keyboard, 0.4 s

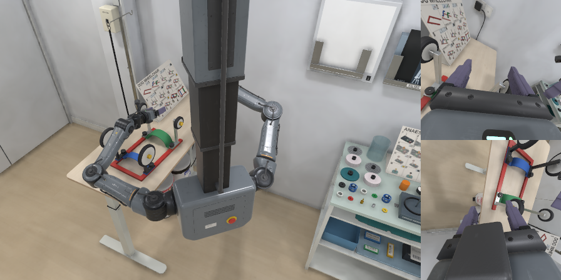R -69 1084 1407, -51 84 -17, -86 -51 5, 65. L -315 1059 1482, 45 24 86, 88 -30 -38, 82. Base. Camera 2228, 0 66 75, 100 1 0

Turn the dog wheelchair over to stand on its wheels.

B 11 -22 8.0
